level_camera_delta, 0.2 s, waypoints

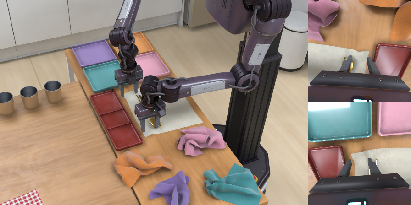R -75 1311 1527, 0 100 1, 92 -1 40, 50. L 16 1311 1316, 1 100 0, -91 1 -41, 46. Base. Camera 1339, 2 67 74, 100 -3 0

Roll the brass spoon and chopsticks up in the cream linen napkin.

R496503506500499501500 L501502492500499501506 B500500500
